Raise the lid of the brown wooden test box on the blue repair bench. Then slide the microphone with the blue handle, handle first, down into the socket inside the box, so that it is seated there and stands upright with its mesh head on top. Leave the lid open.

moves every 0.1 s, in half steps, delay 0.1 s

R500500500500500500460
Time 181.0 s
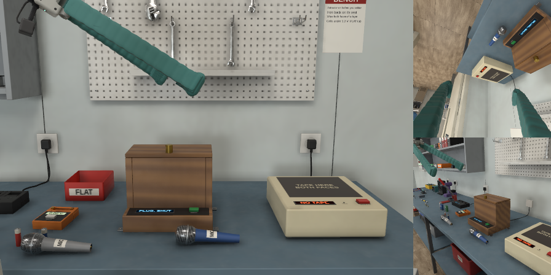C510 R484507455575554538459494591190e451462296

R498504506504504505460
R496512517508510513460
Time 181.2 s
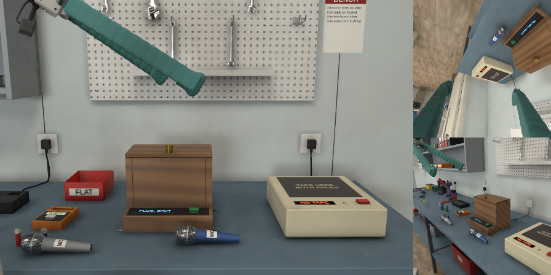C510 R484507455575554538459494591190e451462296

R493520531514520522500
R492526543518526530460
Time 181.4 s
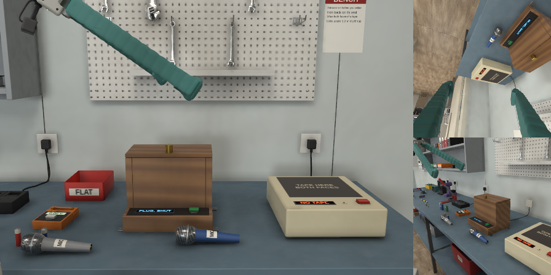C510 R484508457574557536464488592179e450461297

R489532551522530535460
R487534554524534539460
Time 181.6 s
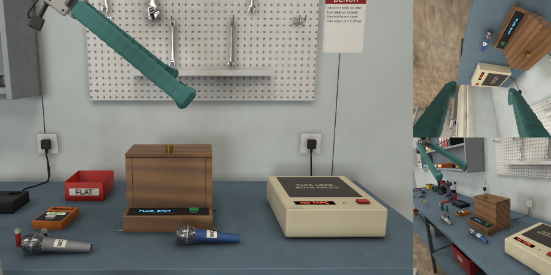C510 R483511463570563533476477594161e445460303

R484534557524534539460
R487534557524534539460
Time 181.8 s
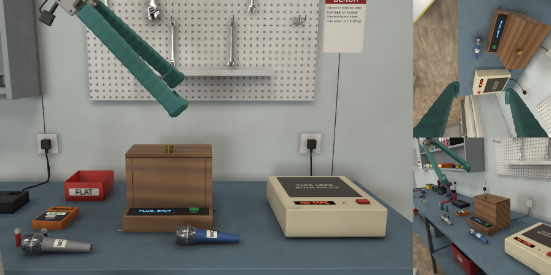C510 R481515469564571530493467594143e441458311

R488534555526536540460
R486534558527536538460
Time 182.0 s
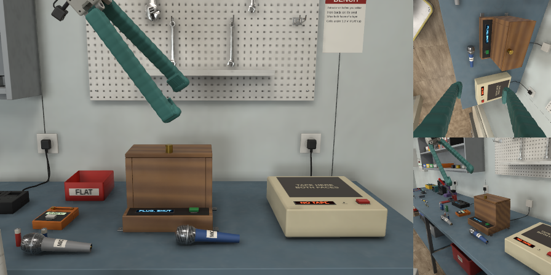C510 R480519475557577528511459591125e438457318

R484532557525536537460
R484532557524534539460
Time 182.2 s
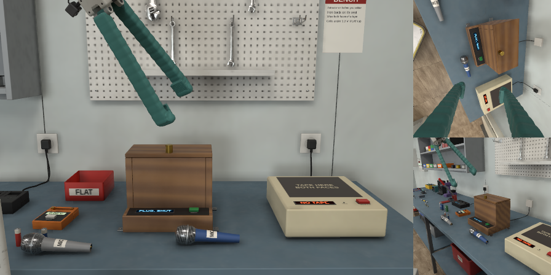C510 R478523481549583527530454584107e436456324

R486532558524534539460
R486532558524536539460
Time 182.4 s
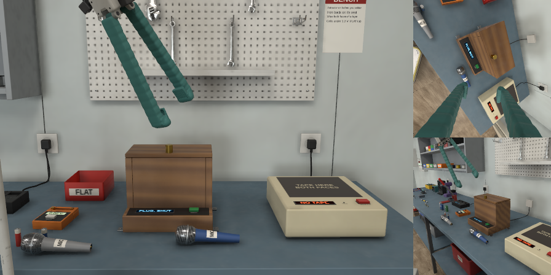C510 R477526487540587528548453575089e434456329

R484532557524538539463
R486532558524536539500
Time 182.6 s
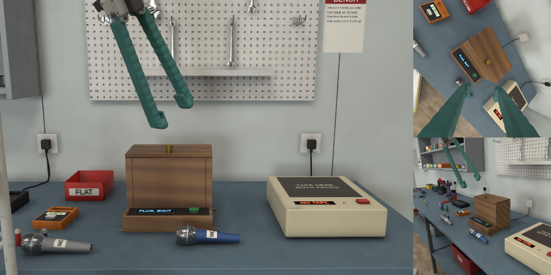C510 R475530493532590530564456563071e434456333

R486528558524536539500
R486528558523538540500
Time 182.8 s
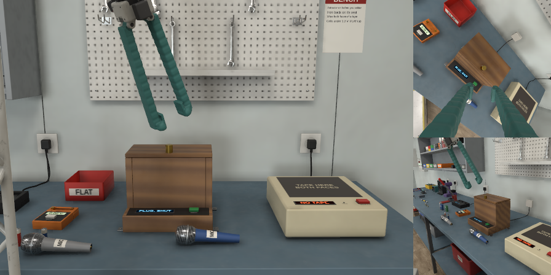C510 R474533500523591534578462550053e434456337

R486530558522538542500
R487530557520536541500
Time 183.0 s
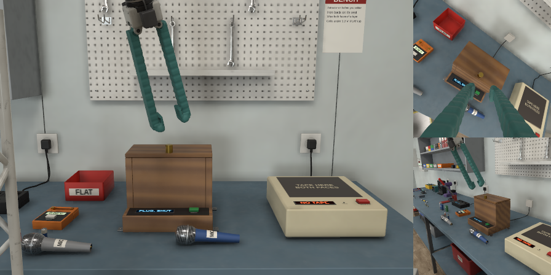C510 R472536506515591538589471535048e434456340

R488528552520534538500
R489526546517532531500
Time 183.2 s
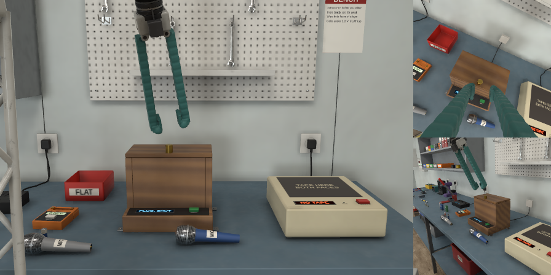C510 R471539512506590542596484520048e435456342

R493518534514524525500
R494514523509516519500
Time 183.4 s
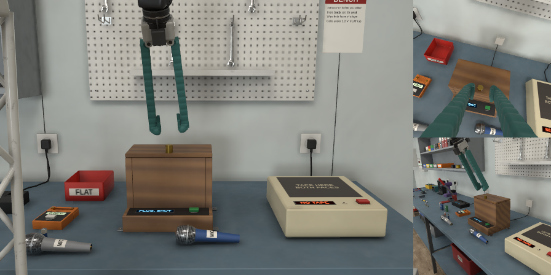C510 R470542517502588547599494509048e435456343

R496506512505510511500
R498504506502504504500
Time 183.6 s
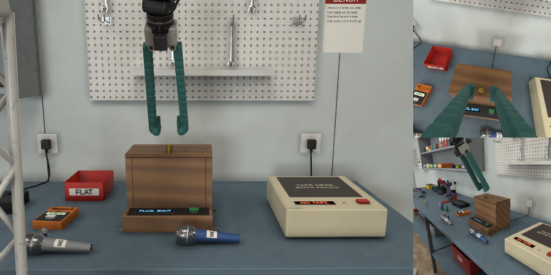C510 R469543519499587549600500503048e435456343

hold
hold
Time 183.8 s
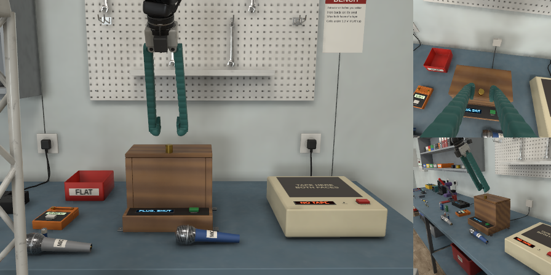C510 R469543519498587549600500502048e435456344

R500504500501500498490
R500516507
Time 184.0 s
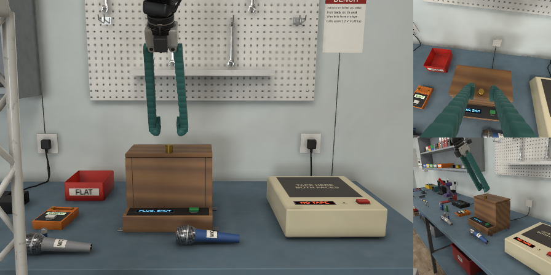C510 R469543519499587550600500502048e435456343

R499530516
R499540522
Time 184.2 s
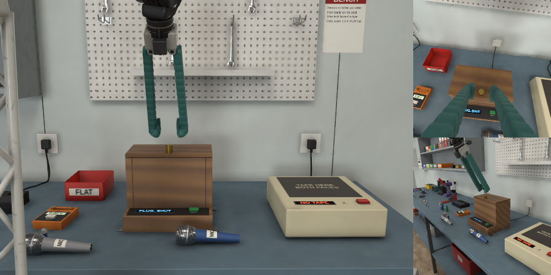C510 R469546520499587550600500502048e435456343

R499540522
R499536519
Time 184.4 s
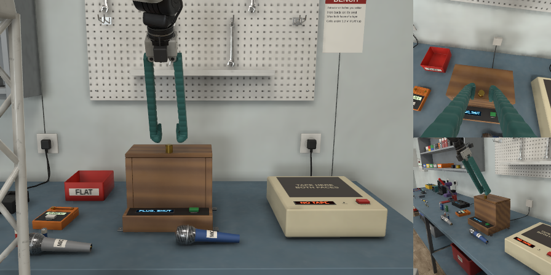C510 R469550523499587550600500502040e436456346

R500530517
R500518510
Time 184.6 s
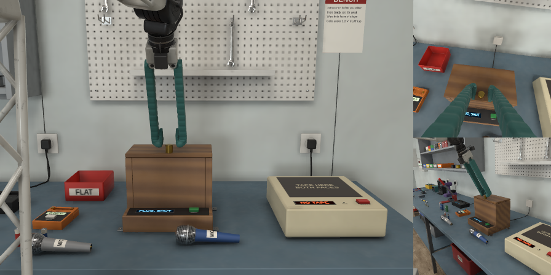C510 R469554525499587550600500502038e436456348

hold
hold
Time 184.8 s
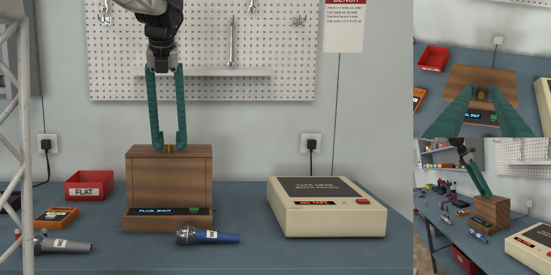C510 R469555526499587550600500502038e437456349

R501500498500500500478
hold
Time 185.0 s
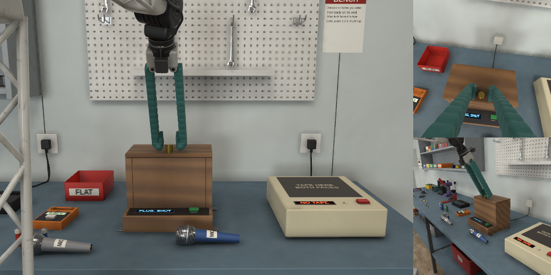C510 R469555526499587550600500502038e437456349

hold
hold
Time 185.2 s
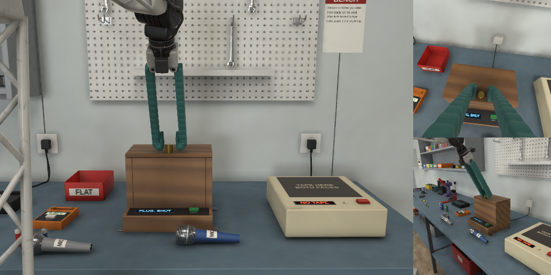C510 R469555526499587550600500502032e437456349

hold
hold
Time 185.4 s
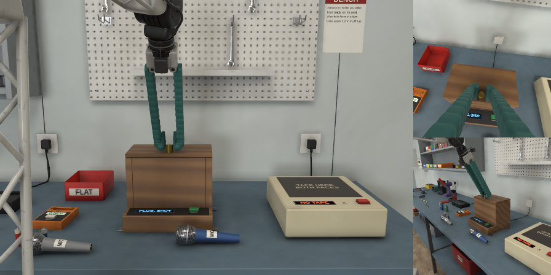C510 R469555526499587550600500503022e437456349

R502498501
R502498501500500500494
